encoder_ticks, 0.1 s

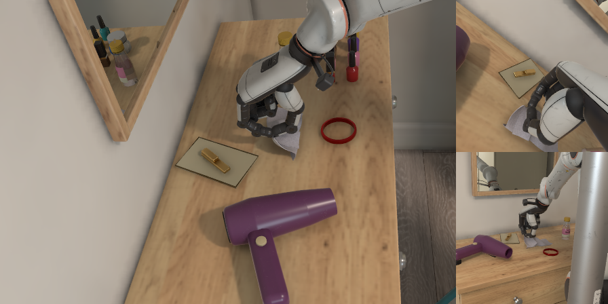R joints 21 9 109 18 35 -50, 635 -152 942, 0 0 -100, 100 1 0, 0, tips 24 56 155, 28 72 157, 10 64 89, -14 61 80, -31 59 72. Torso joints 427. Camera 456 592 1664, 25 -67 -70, -97 -18 -17
2292,2148,3288,2248,2443,1476,0,24,56,155,28,72,157,10,64,89,-14,61,80,-31,59,72,427

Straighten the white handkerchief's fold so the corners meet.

2277,2143,3296,2240,2434,1499,0,26,66,150,28,64,152,10,64,89,-15,61,80,-30,59,72,427
